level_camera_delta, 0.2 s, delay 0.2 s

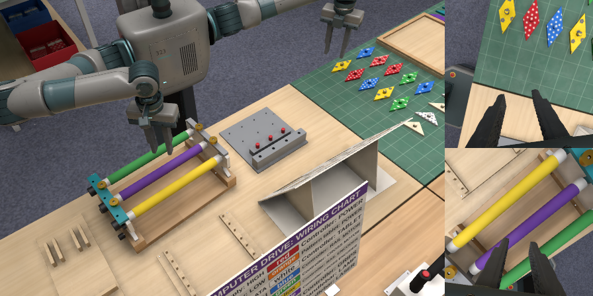R -223 836 717, -1 100 0, -99 -1 17, 35. L 356 843 1152, 0 100 0, 86 0 -51, 45. Base. Camera 1902, -4 76 65, 100 6 0

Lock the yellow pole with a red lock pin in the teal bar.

R598499547501465499500 L500500500500500500500 B500500500
